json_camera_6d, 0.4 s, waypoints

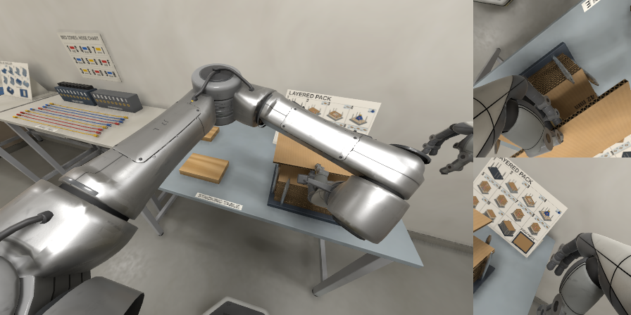R 549 5 430, 1 69 72, 33 -68 65, 56, tips 13 15 134, 26 87 135, 7 87 135, -11 43 71. L 237 41 467, 30 -59 75, 1 -79 -62, 2, tips 16 -37 134, 25 -55 135, 7 -55 134, -11 -47 61. Base. Head 14 41. Camera 554, 0 -75 -66
{"right": {"position": [0.549, 0.005, 0.430], "rotation": [-0.945, -0.226, 0.235, 0.326, -0.685, 0.652], "gripper": 0.056, "thumb": [0.013, 0.015, 0.134], "index": [0.026, 0.087, 0.135], "middle": [0.007, 0.087, 0.135], "ring": [-0.011, 0.043, 0.071]}, "left": {"position": [0.237, 0.041, 0.467], "rotation": [-0.954, -0.195, 0.227, 0.013, -0.785, -0.619], "gripper": 0.002, "thumb": [0.016, -0.037, 0.134], "index": [0.025, -0.055, 0.135], "middle": [0.007, -0.055, 0.134], "ring": [-0.011, -0.047, 0.061]}, "base": [0.000, 0.000, 0.000], "head": [0.250, 0.721]}

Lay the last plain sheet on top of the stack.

{"right": {"position": [0.548, 0.005, 0.430], "rotation": [-0.946, -0.228, 0.231, 0.324, -0.685, 0.652], "gripper": 0.056, "thumb": [0.013, 0.015, 0.134], "index": [0.026, 0.087, 0.136], "middle": [0.007, 0.086, 0.135], "ring": [-0.011, 0.043, 0.070]}, "left": {"position": [0.268, 0.049, 0.459], "rotation": [-0.951, -0.196, 0.238, 0.006, -0.783, -0.622], "gripper": 0.000, "thumb": [0.010, -0.059, 0.125], "index": [0.024, -0.049, 0.132], "middle": [0.007, -0.050, 0.132], "ring": [-0.011, -0.047, 0.061]}, "base": [0.000, 0.000, 0.000], "head": [0.248, 0.722]}
